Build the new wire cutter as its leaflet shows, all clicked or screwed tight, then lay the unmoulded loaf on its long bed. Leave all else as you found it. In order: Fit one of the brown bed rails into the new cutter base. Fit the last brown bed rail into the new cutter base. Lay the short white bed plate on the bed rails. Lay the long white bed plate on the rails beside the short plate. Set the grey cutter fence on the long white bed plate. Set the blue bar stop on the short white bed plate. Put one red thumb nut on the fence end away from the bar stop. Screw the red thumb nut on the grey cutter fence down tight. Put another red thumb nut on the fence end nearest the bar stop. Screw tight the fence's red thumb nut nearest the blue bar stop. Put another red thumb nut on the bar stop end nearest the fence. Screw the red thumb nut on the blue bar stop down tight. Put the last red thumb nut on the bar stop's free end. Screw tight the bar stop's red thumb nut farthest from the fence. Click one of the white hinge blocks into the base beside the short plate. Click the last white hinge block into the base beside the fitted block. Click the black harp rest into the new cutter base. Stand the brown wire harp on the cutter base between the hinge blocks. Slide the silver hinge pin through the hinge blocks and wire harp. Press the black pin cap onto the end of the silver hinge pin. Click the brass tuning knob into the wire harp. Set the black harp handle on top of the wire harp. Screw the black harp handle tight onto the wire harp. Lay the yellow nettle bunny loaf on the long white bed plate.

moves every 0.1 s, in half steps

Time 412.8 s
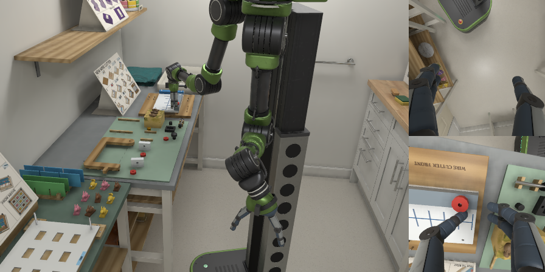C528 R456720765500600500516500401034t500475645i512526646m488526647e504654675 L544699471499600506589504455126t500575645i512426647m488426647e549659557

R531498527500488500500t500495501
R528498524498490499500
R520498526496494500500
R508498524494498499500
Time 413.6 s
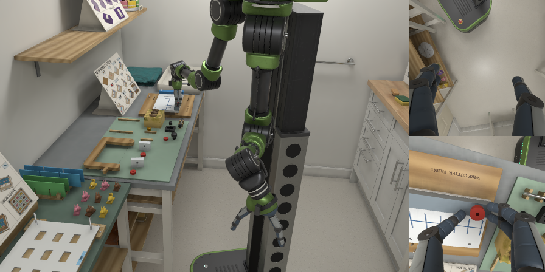C528 R460720772501600497522497403038t500471646i512526646m488526647e504652681 L544699471499600506589504455126t500575645i512426647m488426647e549659557

hold
Rt500501500
hold
R504496488504500502500
R509496478506500501500
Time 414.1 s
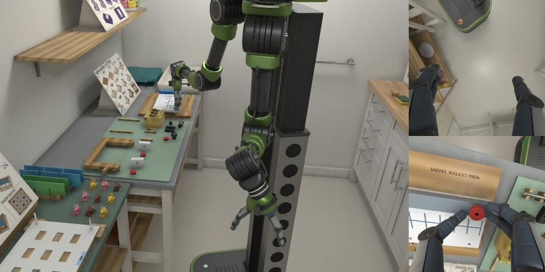C528 R460720771500600498522498403036t500473645i512526646m488526647e504652681 L544699471499600506589504455126t500575645i512426647m488426647e549659557

R520496479506500501500
R528496485
R534498486t500501500
R535500480
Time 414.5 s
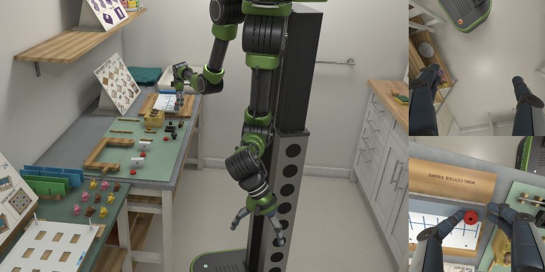C528 R464719769500600500522500403040t500469646i512526646m488526647e507655676 L544699471499600506589503455126t500575645i512426647m488426647e549659557

R527500469t500504499
R516500461
R499500459t500505499
R484500460t500506499
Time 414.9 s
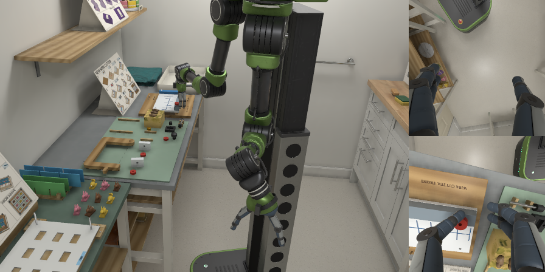C528 R467720764500600500522500402039t500471646i512526646m488526647e510657671 L544699471499600506589504455126t500575645i512426647m488426647e549659557

R471500469
R459500479t500504500
R455500495
R458500507t500497501
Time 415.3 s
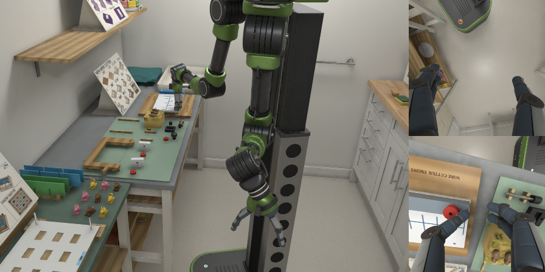C528 R460719760500600500522500402031t500478645i512526646m488526647e509657669 L544699470499600506589504455126t500575645i512426647m488426647e549659557

R467500521t500495501
R478500529t500495501
R492498537t500493501
R508500536t500493501
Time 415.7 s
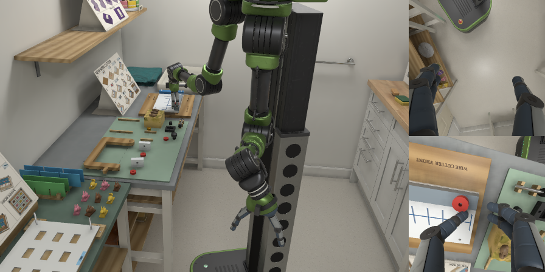C528 R456720765500600500523500403034t500475645i512526646m488526647e505655674 L544699471499600506589504455126t500575645i512426647m488426647e549659557

R522500532t500493501
R529500526
R525500526497500501500
R512498529494500499500
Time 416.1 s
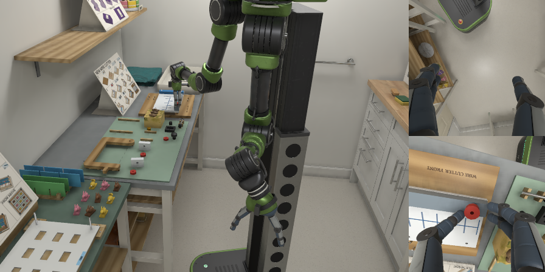C528 R460720770500600499523499403040t500469646i512526646m488526647e505654677 L544699471499600506589504455126t500575645i512426647m488426647e549659557

hold
R501498512t500501500
Rt500502500
Rt500502500
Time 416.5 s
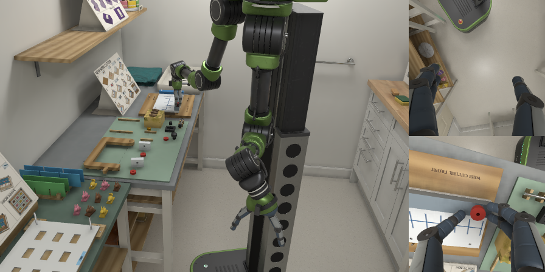C528 R460720772500600497523497403038t500471646i512526646m488526647e504652681 L544699471499600506589504455126t500575645i512426647m488426647e549659557

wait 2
Rt500502500m500499500
Rt500506500i500495500m500495500
hold
Rt500505500m500495500
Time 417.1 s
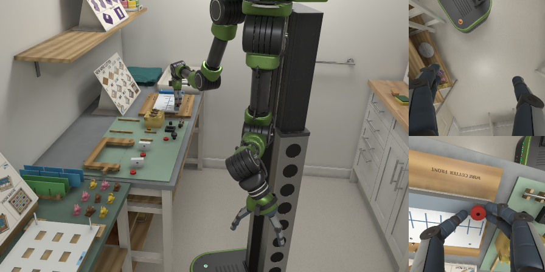C528 R460720772500600497523497403030t500476646i512523646m488523647e504652681 L544699471499600506589504455126t500575645i512426647m488426647e549659557

Rt500505500i500495500m500495500
Rt500505500i500495500m500495500
Rt500505500m500495500
Rt500505500i500495500m500499500
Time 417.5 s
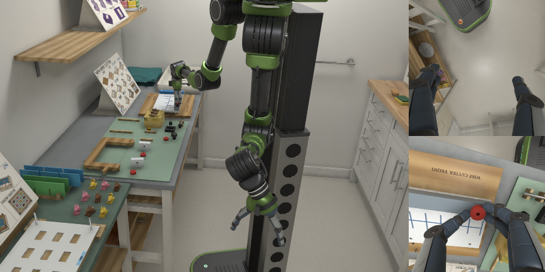C528 R460720772500600497523497403021t500481646i512519647m488519647e504652681 L544699471499600506589504455126t500575645i512426647m488426647e549659557

Rt500504498i500497499m500497499
Rt500510496i500493497m500492497
Rt500516493i500488495m500487495
R503500499499522502500t500517493i500488495m500487495
R503500499499556502500i500488496
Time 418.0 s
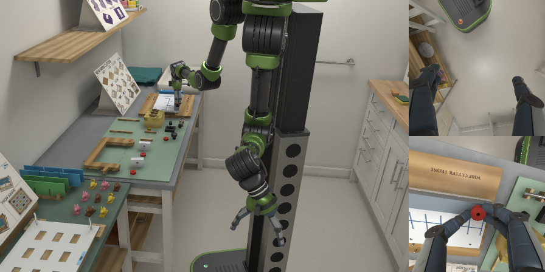C528 R460720772500600497520497402017t500483645i512517646m488517646e504652681 L544699471499600506589504455126t500575645i512426647m488426647e549659557

R504500497497584501500m500487496
R504498497498598499500
R504500497501604498500
R505500496501606498500
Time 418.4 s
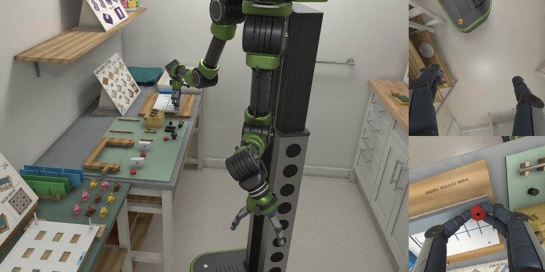C528 R460720772498600496469495405017t500483645i512517646m488517646e500650684 L544699471499600506589504455126t500575645i512426647m488426647e549659557

R505500496501606498500
R505498496499606497500
R503498495498606499500
R503498495498606499500
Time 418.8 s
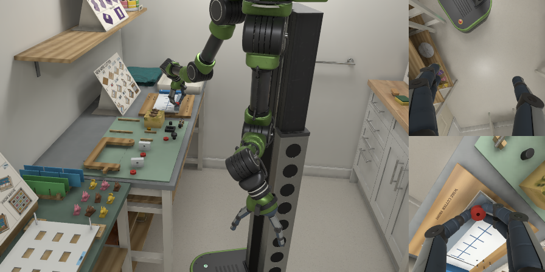C528 R460720772496600498420496440017t500483645i512517646m488517646e493644692 L544699471499600506589504455126t500575645i512426647m488426647e549659557

R503500495498606499500
R503498495498604499500
R503498495499584497500
R502498496499550497500
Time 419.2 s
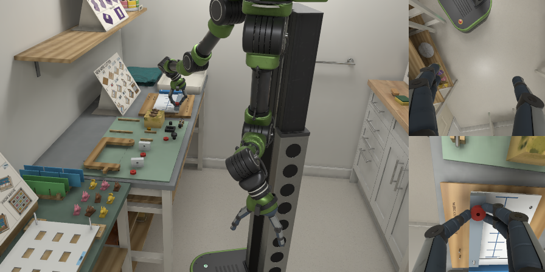C528 R461720772496600500400496494017t500483645i512517646m488517646e488635701 L544699471499600506589504455126t500575645i512426647m488426647e549659557

R502498496
hold
R502498496499502502500
hold
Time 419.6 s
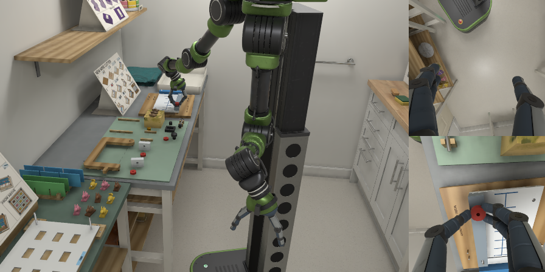C528 R461720772497600500400497504017t500483645i512517646m488517646e487633703 L544699471499600506589504455126t500575645i512426647m488426647e549659557

hold
R502498496500500500500t500511496i500491497m500491497
Rt500503499i500497499m500497499
Rt500499500i500501500m500501500
Rt500498500i500502500m500502500
Rt500497500i500503500m500503500
Rt500496500i500505500m500505500
